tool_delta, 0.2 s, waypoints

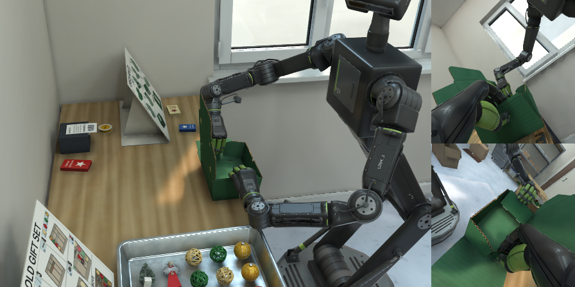R 30 941 1548, -7 100 -2, 27 0 -96, 0, tips 14 39 123, 20 51 125, 3 50 124, -12 49 120, -27 51 109. L 114 919 1322, -17 60 78, 13 80 -59, 17, tips 15 -36 123, 21 -68 125, 4 -68 126, -13 -69 122, -28 -64 109. Base. Camera 1791, 1 51 86, 100 -2 0

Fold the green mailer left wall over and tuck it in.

R500497500500500501500t500514495i500490496m501497499r500499499l500501500 L501504506499500499485t500501501i500505499m500503499r500504499l500500500 B500500500
